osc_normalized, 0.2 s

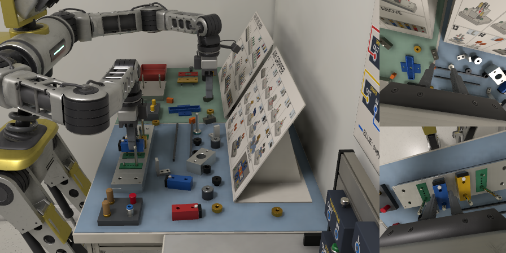R 319 -91 73, 0 0 -100, -6 100 0, 27. L 518 148 127, 0 0 -100, 6 -100 0, 39. Base. Camera 583 -1149 676, -9 88 -46, 100 8 -3

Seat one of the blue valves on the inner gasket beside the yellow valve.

[0.002, -0.001, -0.069, 0.000, 0.000, 0.000, 0.75, 0.000, 0.000, 0.000, 0.000, 0.000, 0.000, 0.29, 0.000, 0.000, 0.000]
